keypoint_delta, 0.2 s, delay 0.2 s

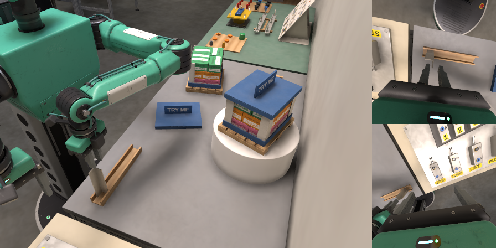R -324 484 296, 0 100 0, -57 0 -82, 103. L -267 617 541, 1 100 2, 37 -2 93, 22. Base. Camera 778, 0 66 75, 100 0 0

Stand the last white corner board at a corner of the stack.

R500500500500500500500500500 L501501502 B500500500
